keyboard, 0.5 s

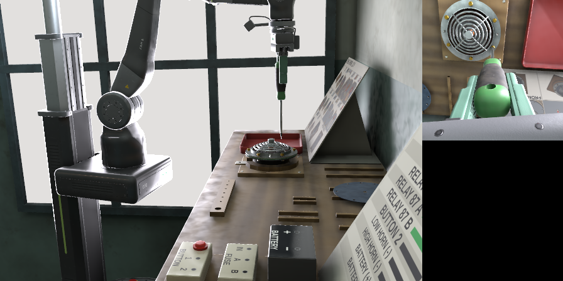R 188 138 1287, 0 100 0, 1 0 100, 31. Base. Camera 378, -1 23 97, 100 4 0

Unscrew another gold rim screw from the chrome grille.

> d5 f19 q2 x10
